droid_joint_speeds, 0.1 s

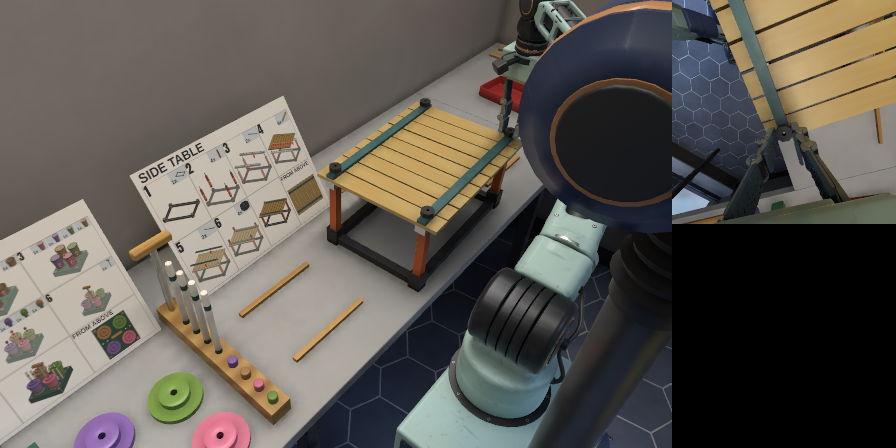R joints 90 70 88 52 -73 100 -124, 323 -567 236, 0 -1 -100, 100 -3 0, 25. Torso joints 346. Base. Camera -75 485 880, 49 -55 -67, -75 -67 0

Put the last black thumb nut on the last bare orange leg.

[0.07, -0.13, -0.20, 0.16, 0.20, -0.19, 1.83, 1.00, 0.000, 0.000, 0.000, 0.00]
